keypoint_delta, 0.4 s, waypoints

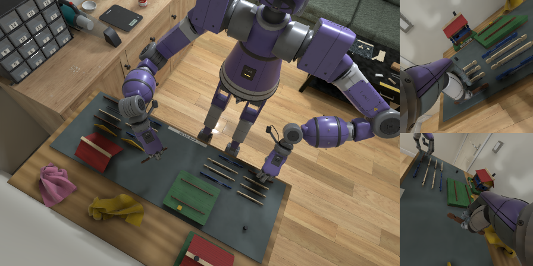R -79 863 355, 4 100 -6, 55 -7 -83, 0, tips 15 39 124, 24 52 126, 6 53 125, -10 42 56. L 362 919 305, -3 100 -6, 45 6 89, 13, tips 15 -33 125, 23 -61 126, 6 -60 125, -10 -40 66. Base. Camera 970, 9 88 46, 99 -11 0

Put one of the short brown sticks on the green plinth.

R573510414498501497509501507t501512496i499493498m499494497r500500500 L500500500498500496502500504i500500500m500500500r500500499 B500500500
